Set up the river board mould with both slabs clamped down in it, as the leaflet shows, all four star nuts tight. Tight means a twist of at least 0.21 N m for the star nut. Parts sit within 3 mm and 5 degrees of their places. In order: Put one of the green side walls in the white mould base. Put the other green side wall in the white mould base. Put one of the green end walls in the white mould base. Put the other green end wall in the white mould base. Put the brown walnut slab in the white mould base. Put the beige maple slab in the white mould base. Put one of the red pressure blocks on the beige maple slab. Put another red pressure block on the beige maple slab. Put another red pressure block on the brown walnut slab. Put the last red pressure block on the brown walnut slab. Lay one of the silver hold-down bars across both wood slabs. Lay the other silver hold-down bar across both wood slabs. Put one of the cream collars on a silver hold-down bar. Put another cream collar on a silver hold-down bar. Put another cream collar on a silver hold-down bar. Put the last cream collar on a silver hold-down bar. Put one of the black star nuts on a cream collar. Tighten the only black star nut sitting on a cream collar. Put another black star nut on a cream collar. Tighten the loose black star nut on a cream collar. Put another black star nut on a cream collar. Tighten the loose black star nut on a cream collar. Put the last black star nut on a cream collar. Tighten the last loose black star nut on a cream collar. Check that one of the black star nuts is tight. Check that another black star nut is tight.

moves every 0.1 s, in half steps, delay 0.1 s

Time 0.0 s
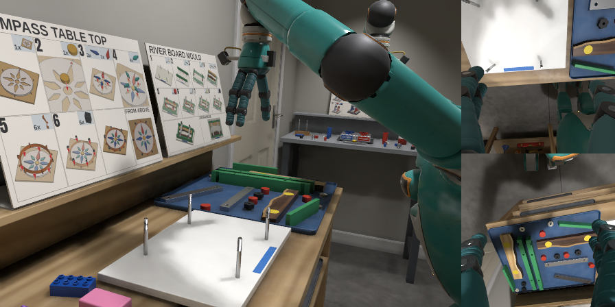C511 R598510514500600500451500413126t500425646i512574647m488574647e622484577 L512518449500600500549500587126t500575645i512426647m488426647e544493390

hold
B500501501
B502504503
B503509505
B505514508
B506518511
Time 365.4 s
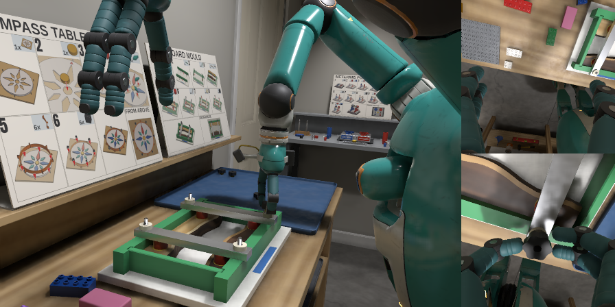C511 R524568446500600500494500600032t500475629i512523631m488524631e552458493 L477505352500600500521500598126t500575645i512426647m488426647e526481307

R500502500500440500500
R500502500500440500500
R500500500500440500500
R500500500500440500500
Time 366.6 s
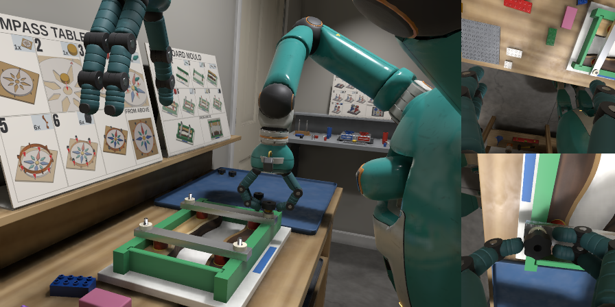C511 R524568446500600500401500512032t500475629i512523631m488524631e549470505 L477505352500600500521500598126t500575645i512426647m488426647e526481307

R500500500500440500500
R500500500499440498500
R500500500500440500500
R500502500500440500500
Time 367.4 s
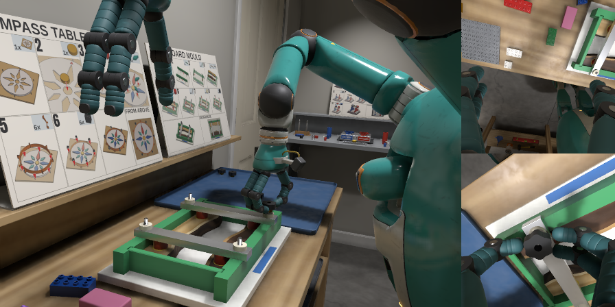C511 R524568446500600500431500428032t500475629i512523631m488524631e548477509 L477505352500600500521500598126t500575645i512426647m488426647e526481307

R499500498500446500500
R500500500500470500500
R502500499500490500500
hold
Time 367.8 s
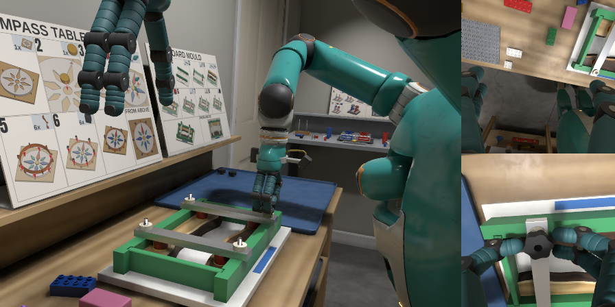C511 R524568446500600500462500407032t500475629i512523631m488524631e547479511 L477505352500600500521500598126t500575645i512426647m488426647e526481307

R500500500
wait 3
Rt500506501i500495500m500495500
hold
Rt500505500i500495500m500495500
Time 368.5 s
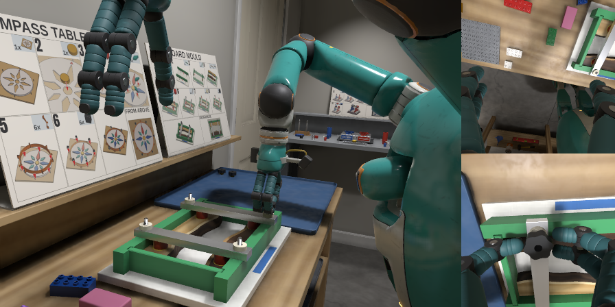C511 R524568446500600500463500407030t500476629i512523631m488523631e547479511 L477505352500600500521500598126t500575645i512426647m488426647e526481307

Rt500498500i500495500m500495500
Rt500499499i500499499m500499499
Rt500502498i500498498m500498498
Rt500504498i500497498m500498498
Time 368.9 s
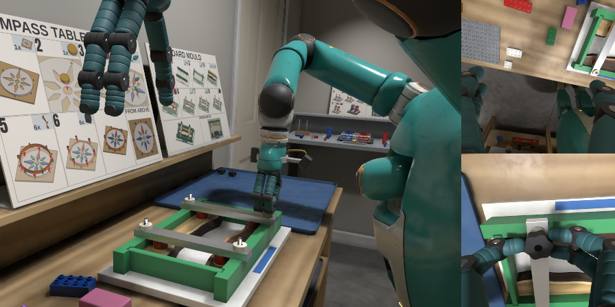C511 R524568446500600500463500407025t500477630i512519631m488518631e547479511 L477505352500600500521500598126t500575645i512426647m488426647e526481307

hold
Rt500504498m500497499
Ri500496499
Rm500496499
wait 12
R500500500500508500500
R500500500500536500500
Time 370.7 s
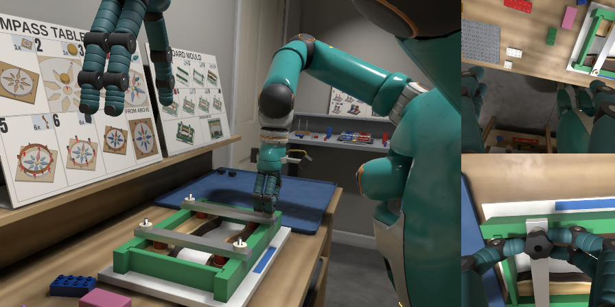C511 R524568446500600500462500408023t500478629i512518631m488518630e547479511 L477505352500600500521500598126t500575645i512426647m488426647e526481307

R500500500500564500500
R500500500500576500500
R500500500500578500500
R500500500500578500500
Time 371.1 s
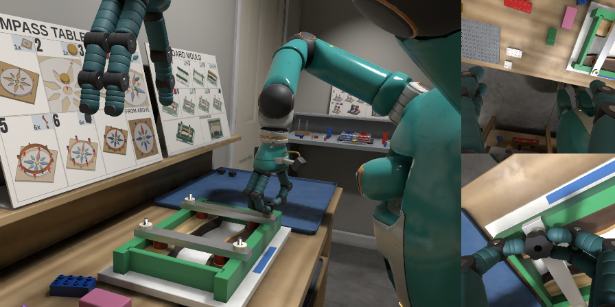C511 R524568446500600500424500436023t500478629i512518630m488518630e547478510 L477505352500600500521500598126t500575645i512426647m488426647e526481307

R500500500500578500500
R498500501500578500500
R498500501500578500500
R500500500500482500500
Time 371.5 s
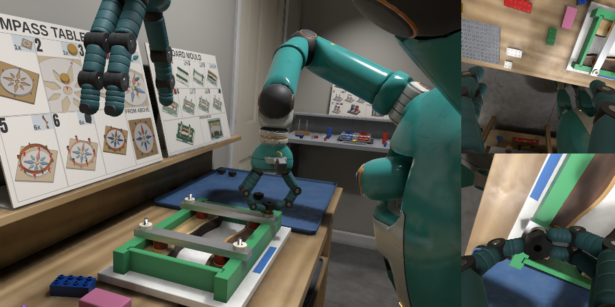C511 R524568446500600500400500490023t500478629i512518630m488518630e548477509 L477505352500600500521500598126t500575645i512426647m488426647e526481307

hold
hold
hold
hold
Rt500503499i500498499m500498499
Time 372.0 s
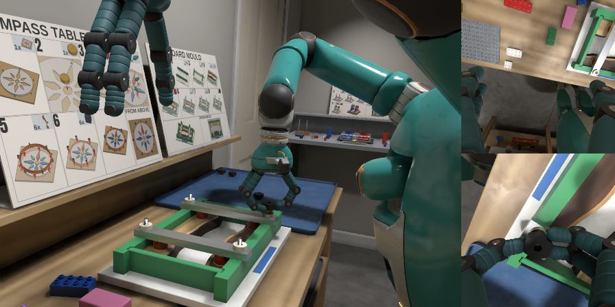C511 R524568446500600500403500475025t500477629i512519631m488518631e547478510 L477505352500600500521500598126t500575645i512426647m488426647e526481307

Rt500501500i500499500m500499500
Rt500499500i500501500m500501500
Rt500497500i500502500m500502500
Rt500496500i500504500m500504500
hold
Rt500499500i500503500m500503500
Rt500501500i500502500m500503500
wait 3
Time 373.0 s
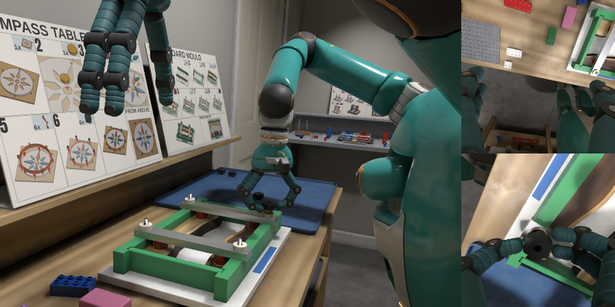C511 R524568446500600500403500475032t500475629i512523631m488524631e547478510 L477505352500600500521500598126t500575645i512426647m488426647e526481307

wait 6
R500500500500494500500
R500500500500472500500
R500500500500450500500
R500500500500440500500
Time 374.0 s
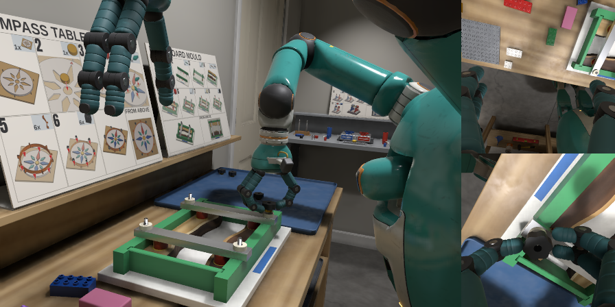C511 R524568446500600500408500461032t500475629i512523631m488524631e547479510 L477505352500600500521500598126t500575645i512426647m488426647e526481307

R500500500500440500500
R500500500500440500500
R500500500500446500500
R500500500500468500500
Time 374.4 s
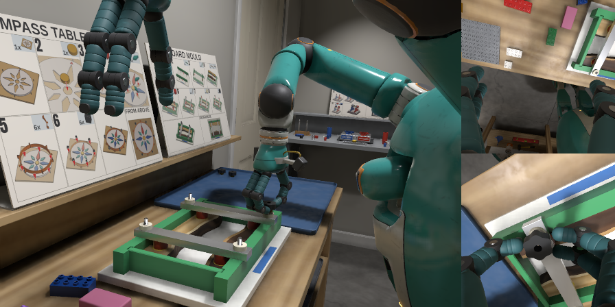C511 R524568446500600500435500424032t500475629i512523631m488524631e547482512 L477505352500600500521500598126t500575645i512426647m488426647e526481307

hold
hold
hold
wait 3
Rt500506500i500495500m500495500
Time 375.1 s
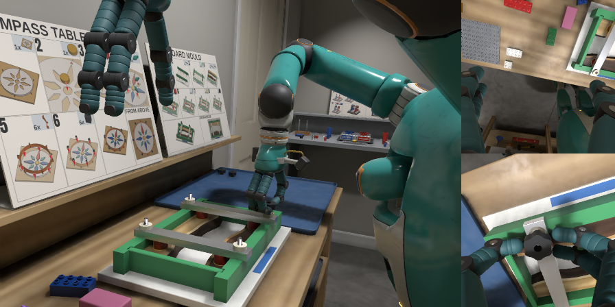C511 R524568446500600500442500419032t500475629i512523631m488524631e547482512 L477505352500600500521500598126t500575645i512426647m488426647e526481307

hold
Ri500495500m500495500
R498500501t500499500i500495500m500495500
Rt500500499i500498499m500499499
Rt500502498i500497498m500498498
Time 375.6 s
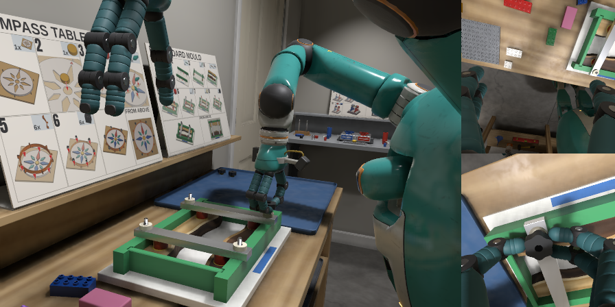C511 R524568446500600500442500419025t500478630i512519631m488520631e547482512 L477505352500600500521500598126t500575645i512426647m488426647e526481307

Rt500504498m500498498
Rt500505498i500496498m500497499
hold
hold
hold
hold
hold
R500500500
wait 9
R500500500500502500500
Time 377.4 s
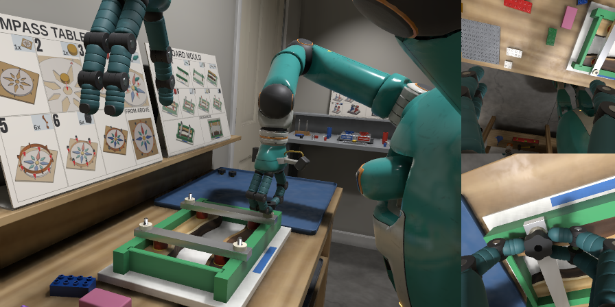C511 R524568446500600500442500419024t500478629i512519631m488519630e547482512 L477505352500600500521500598126t500575645i512426647m488426647e526481307

R500500500500510500500
R500500500500518500500
R500500500500520500500
R500500500500520500500
